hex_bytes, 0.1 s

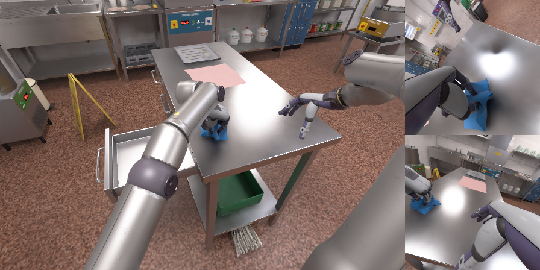R 318 445 531, -32 95 -5, -18 -1 98, 106, tips 16 -12 136, 28 115 137, 5 116 138, -18 116 134. L 48 529 583, -14 97 20, -90 -4 -44, 0, tips 15 -40 136, 23 -63 137, 5 -32 79, -11 -28 71. Camera 1449, 0 69 73, 100 0 0

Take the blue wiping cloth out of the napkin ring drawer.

8008008008008008000008008008008008008008008008008008008007FE7F8801800800800FFC800800800800800800800800800800800800
